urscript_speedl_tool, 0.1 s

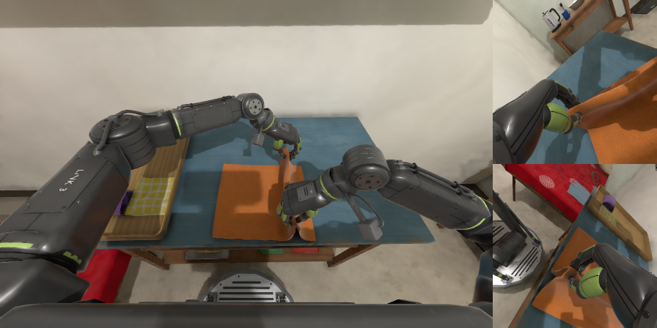R 129 465 183, 12 99 0, -99 12 1, 3, tips 16 42 121, 24 61 125, 6 60 124, -10 43 56, -22 42 51. L 132 464 403, 12 99 1, -99 12 2, 3, tips 17 -42 122, 24 -61 126, 6 -59 125, -10 -43 56, -22 -42 51. Base. Head 0 51. Camera 1322, 0 78 62, 100 0 0

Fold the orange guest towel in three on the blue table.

speedl(in_tool([-0.005, 0.089, -0.094, 0.19, 0.00, 0.00]), a=5) # right
rq_move(255) # right
set_thumb([0.000, 0.000, 0.000]) # right
set_index([0.000, 0.000, 0.000]) # right
set_middle([0.000, 0.000, 0.000]) # right
set_ring([0.000, 0.000, 0.000]) # right
set_little([0.000, 0.000, 0.000]) # right
speedl(in_tool([-0.003, 0.091, -0.098, 0.19, 0.02, -0.03]), a=5) # left
rq_move(255) # left
set_thumb([0.000, 0.000, 0.000]) # left
set_index([0.000, 0.000, 0.000]) # left
set_middle([0.000, 0.000, 0.000]) # left
set_ring([0.000, 0.000, 0.000]) # left
set_little([0.000, 0.000, 0.000]) # left
set_base([0.000, 0.000, 0.00])
set_head([0.00, 0.00])
